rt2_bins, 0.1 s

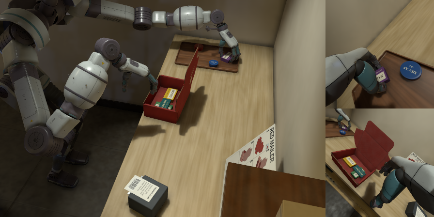R 618 -201 1030, 0 0 -100, 97 25 0, 101, tips 22 -2 154, 30 118 155, 6 119 155. L 981 464 830, 0 0 -100, -90 43 0, 50, tips 22 -22 153, 30 -92 154, 6 -92 155. Base. Camera 969 -1324 1979, -15 72 -67, 97 23 2

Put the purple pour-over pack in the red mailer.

0 128 128 128 128 128 128 39 128 128 128 128 128 128 128 128 128 128 128 138 128 128 128 181 128 128 128 128 128 128 128 128 128 128 128 128
